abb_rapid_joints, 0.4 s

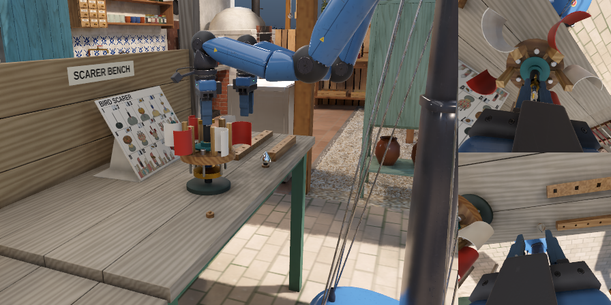R joints -9 9 102 0 -111 18, 478 -150 204, 0 0 -100, -14 -99 0, 44. L joints -16 25 81 0 -106 -140, 563 80 217, 0 0 -100, -41 91 0, 18. Torso joints 838. Base. Camera 241 1270 464, 20 -94 -27, -98 -20 -2
T_ROB_R: MoveAbsJ [-9.4,9.0,101.7,-0.2,-110.8,17.5], vmax, fine, tool0;
T_ROB_R: g_MoveTo 43.7;
T_ROB_L: MoveAbsJ [-15.8,24.8,81.2,-0.2,-105.8,-139.9], vmax, fine, tool0;
T_ROB_L: g_MoveTo 17.7;
Set_torso [838.4];
Set_base [0.0,0.0,0.0];

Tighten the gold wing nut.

T_ROB_R: MoveAbsJ [-9.4,9.0,101.7,-0.1,-110.8,17.5], vmax, fine, tool0;
T_ROB_L: MoveAbsJ [-15.8,24.8,81.1,-0.1,-105.7,-163.4], vmax, fine, tool0;
T_ROB_L: g_MoveTo 8.4;
Set_base [-0.1,-0.1,0.0];
